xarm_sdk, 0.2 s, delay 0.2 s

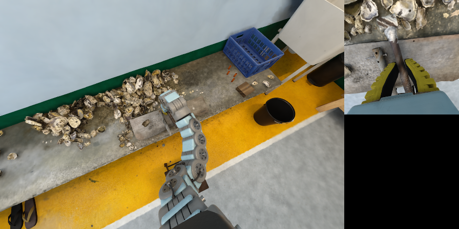R 595 -135 76, 1 0 -100, 8 -100 0, 15. Base. Camera 271 -23 903, 33 -15 -93, -41 -91 0
arm.set_servo_cartesian([594.6, -134.7, 75.7, 180.0, -0.4, 4.8])
arm.set_gripper_position(143)
base.move(0.0, 0.0, 0.0)

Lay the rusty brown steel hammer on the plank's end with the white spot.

arm.set_servo_cartesian([595.2, -135.1, 110.9, 180.1, -0.1, 4.8])
arm.set_gripper_position(53)
base.move(0.0, 0.2, 0.0)
